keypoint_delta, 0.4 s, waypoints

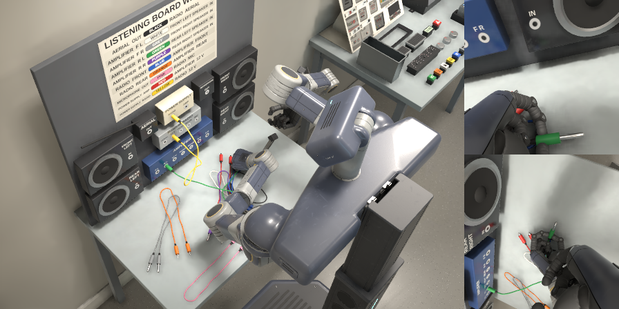R 150 1345 1217, -92 5 -40, 3 100 8, 12, tips 18 28 107, 18 67 108, 6 43 74, -10 40 66, -21 39 59. L 89 1571 1193, 19 92 33, 87 0 -50, 0, tips 17 -34 106, 23 -56 108, 7 -44 67, -10 -40 60, -21 -40 54. Base. Camera 1571, 2 79 62, 100 -2 0

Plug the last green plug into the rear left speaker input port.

R500500500500495499500504500t500500500i499500500m500500499r500500499l500500500 L498461489497501503505501499t502492496i497508496m500499496r500498496l500499497 B500500500
